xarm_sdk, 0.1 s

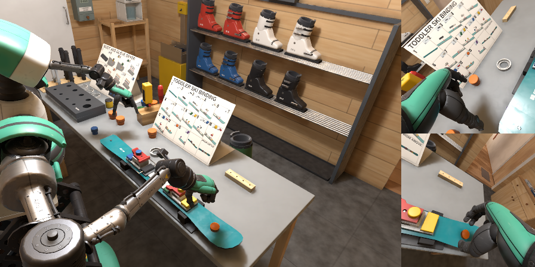R 464 -342 142, 2 1 -100, 100 0 2, 41, tips 15 19 124, 24 74 126, 6 75 125, -10 41 66, -21 39 59. L 428 298 155, -3 -11 -99, -96 28 0, 65, tips 15 8 124, 15 -100 125, 6 -44 75, -10 -40 66, -21 -39 59. Base. Camera 121 -866 817, 45 71 -55, 86 -50 5
right.set_servo_cartesian([464.4, -341.8, 141.6, 178.6, -0.3, 89.8])
right.set_gripper_position(361)
right.move_thumb(14.7, 18.8, 124.3)
right.move_index(24.1, 74.4, 125.6)
right.move_middle(5.8, 74.6, 125.4)
right.move_ring(-9.8, 40.5, 66.2)
right.move_little(-21.5, 39.3, 59.4)
left.set_servo_cartesian([427.6, 297.8, 155.0, -180.0, -6.7, -106.2])
left.set_gripper_position(571)
left.move_thumb(14.7, 7.7, 124.3)
left.move_index(15.2, -100.0, 125.3)
left.move_middle(6.3, -43.5, 74.6)
left.move_ring(-10.0, -40.2, 66.0)
left.move_little(-21.0, -39.0, 59.3)
base.move(0.0, 0.0, 0.0)

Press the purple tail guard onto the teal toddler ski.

right.set_servo_cartesian([441.3, -309.9, 166.3, 178.9, -0.4, 89.9])
right.set_gripper_position(362)
right.move_middle(5.7, 74.2, 125.4)
right.move_ring(-9.9, 40.5, 65.4)
right.move_little(-21.3, 39.3, 59.5)
left.set_servo_cartesian([423.5, 295.0, 137.9, -179.8, -10.9, -115.2])
left.set_gripper_position(531)
left.move_thumb(14.7, 5.7, 124.3)
left.move_index(15.2, -98.0, 125.3)
left.move_middle(6.3, -43.5, 73.6)
left.move_ring(-10.1, -39.8, 65.7)
left.move_little(-20.7, -39.0, 59.5)
base.move(0.0, 0.2, 0.0)
